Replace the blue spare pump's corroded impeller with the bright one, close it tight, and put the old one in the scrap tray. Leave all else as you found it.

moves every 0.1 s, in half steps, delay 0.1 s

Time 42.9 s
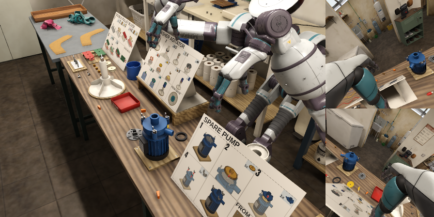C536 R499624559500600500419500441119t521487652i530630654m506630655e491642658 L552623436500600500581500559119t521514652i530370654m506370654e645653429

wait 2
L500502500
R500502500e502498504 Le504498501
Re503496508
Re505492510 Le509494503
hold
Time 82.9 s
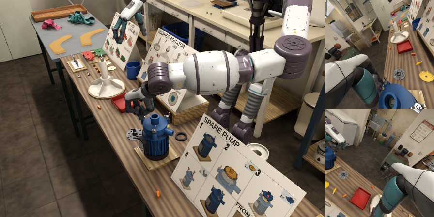C536 R458624574500600500419500441119t521487652i530630654m506630654e473596702 L473667468500600499586500449000t530446600i526440654m508445593e607601460

L530500526i499495502
L515502542
L497502555i500501500
L479500549i500503499
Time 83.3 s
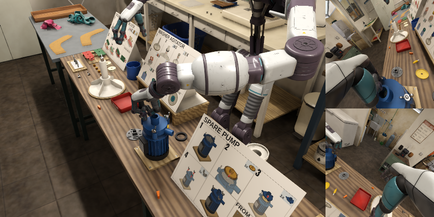C536 R459624572500600500419500441119t521487652i530630654m506630654e473595701 L479667469500600499587500450000t530445600i525438654m508445593e611600459

L463502528i500499501
L458502501i500499500
L465502475i499497501
L479502464i499497501
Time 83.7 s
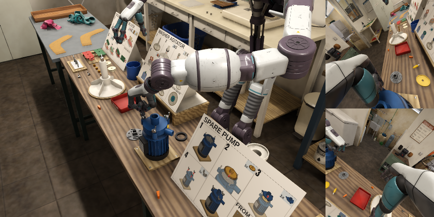C536 R458624573500600500419500441119t521487652i530630654m506630655e473595702 L472667475500600500586500449000t530446600i526441653m508445593e604601461

L500500462e497496500
L517500467e515494493
L532500478e531496488
L540502496i500503499e539500488
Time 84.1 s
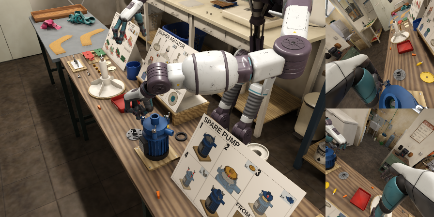C536 R458624573500600500419500441119t521487652i530630654m506630654e473596701 L472667468500600500586500449000t530445600i525436655m508445593e604600461

L537502513e536498488
L526504530i501504499e528498491
L510504545
L492502553i500503499
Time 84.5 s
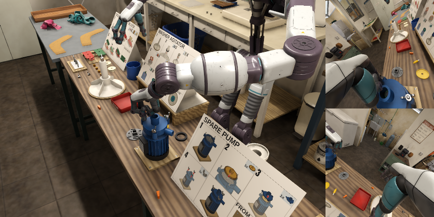C536 R459624572500600500419500441119t521487652i530630654m506630654e473596701 L479667469500600499587500450000t530445600i526439654m508445593e611600459

L474500536i500502499
L461502518i500499500
L460502493i500499500
L468502475i500498501
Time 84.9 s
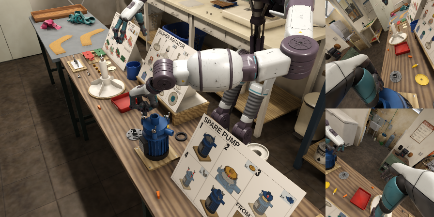C536 R459623573500600500419500441119t521487652i530630654m506630655e473596701 L475667475500600500586500449000t530446600i527445651m508445593e607600460

L486502462
L506502459i500499500
L523502467i500501499e522494491
L536500479
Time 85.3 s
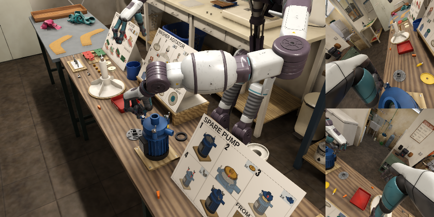C536 R458624573500600500419500441119t521487652i530630654m506630655e473595701 L471667470500600500586500449000t530445600i526440653m508445593e603601462

L540500499i500503499
L536502517
L521502533i501506498
L504500542i501507498
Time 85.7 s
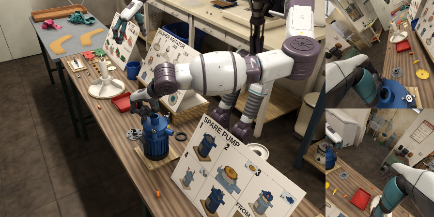C536 R459624572500600500419500441119t521487652i530630654m506630655e473595701 L478667468500600499586500449000t530445600i526440653m508445593e610600459

L484502540i501505498
L470504529i501504498
L461502510
L460502490e462496514
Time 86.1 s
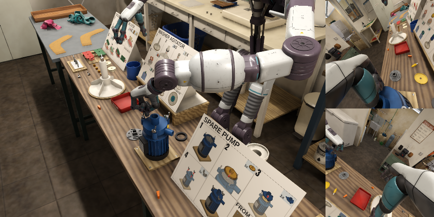C536 R459623573500600500419500441119t521487652i530630654m506630654e473596701 L476667474500600500586500449000t530446600i528450650m508445593e608601460

L472500471i499498501
L485498452
L498496441i498493504
L505496433i498493504
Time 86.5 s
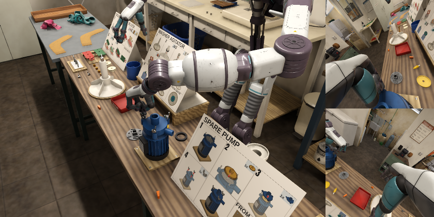C536 R459623574500600500419499441119t521487652i530630654m506630654e473596702 L473667475501600501586499449000t530446600i529455647m508445593e603601462

L503500436i498494503
L495502438
Li499498501
hold
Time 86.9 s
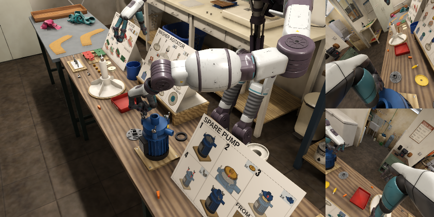C536 R459623575500600499419499441119t521487652i530630654m506630654e473595702 L475666474502600502586500449000t530446600i527447651m508445593e606601461

L489504442
L497504456
L506504470
L512504487e528490488
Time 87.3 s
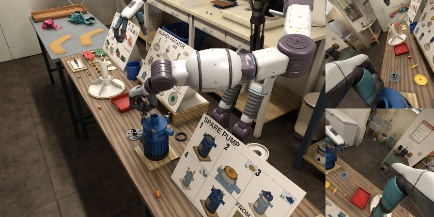C536 R459623574500600499419499441119t521487652i530630654m506630654e473595701 L476666474502600502586499448000t530446600i527444652m508445593e606601460

L517504500i500504498e527490489
L514502502i500505498
Li500501500
Li499498501
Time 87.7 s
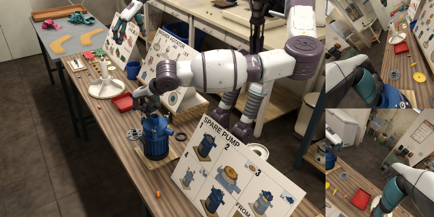C536 R458624572500600500420500441119t521487652i530630654m506630654e473595701 L479667473500600500586500449000t530445600i527446651m508445593e611599458

Li500498501
Li500498501
hold
hold
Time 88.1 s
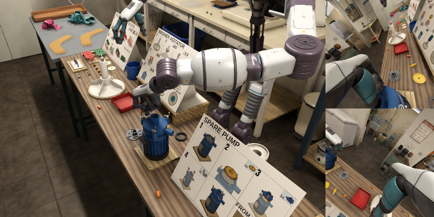C536 R459624573500600500419500441119t521487652i530630654m506630654e473595701 L479666474500600500586500449000t530446600i526441653m508445593e611599459

L501500499
hold
hold
hold
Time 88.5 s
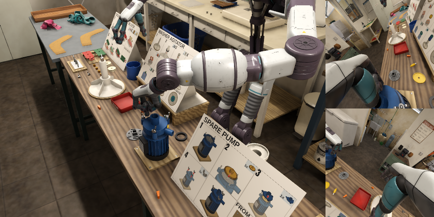C536 R459624573500600500419500441119t521487652i530630654m506630654e473595701 L479666474500600500586500449000t530446600i526440654m508445593e611600459

hold
L487500505
L473502508
L468502505
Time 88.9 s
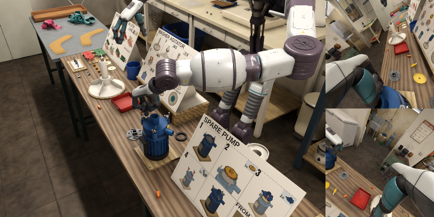C536 R459624573500600500419500441119t521487652i530630654m506630654e473595701 L478666475500600500586500449000t530446600i526440654m508445593e611600459

L470502499
L474498489
L478498479i499499500
L488500469
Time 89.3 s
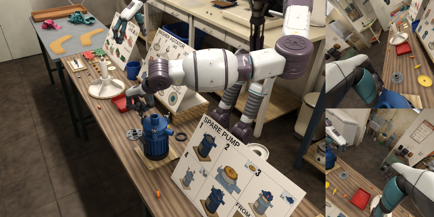C536 R459624573500600500419500441119t521487652i530630654m506630654e473595701 L471667473500600500586500449000t530446600i526441654m508445593e603601462

L496500469
L508500469i500499500
L518500473e515494493
L526500481e524492489
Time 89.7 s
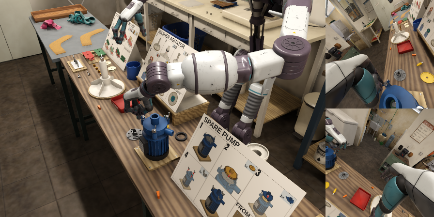C536 R458624573500600500419500441119t521487652i530630654m506630654e473595701 L471667468500600500586500449000t530446600i526440654m508445593e603601462

L529500492i499499500
L531500502
L527502512
L519500521i500499500
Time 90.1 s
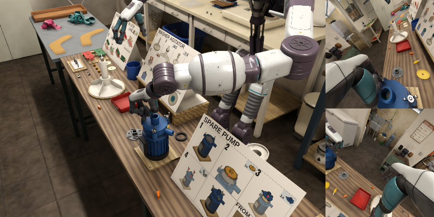C536 R459624573500600500419500441119t521487652i530630654m506630654e473595701 L477667467500600500586500449000t530446600i526440654m508445593e608600460

L511500527
L499500530
L491500527
L482500522
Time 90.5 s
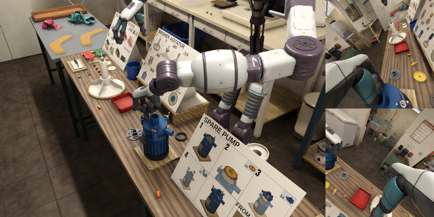C536 R459624573500600500419500441119t521487652i530630654m506630655e473595701 L479667473500600499586500449000t530446600i526440654m508445593e611600459

L478500515
L485500507
L493500502
hold
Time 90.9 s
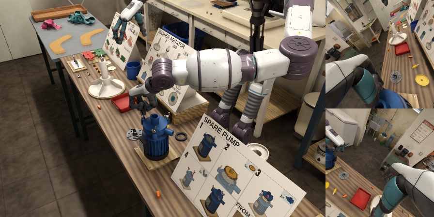C536 R458624573500600500419500441119t521487652i530630654m506630654e473595701 L475667475500600500586500449000t530446600i526440654m508445593e608601460

hold
hold
hold
L500474500e503482494
L500450500500498500500e504470493
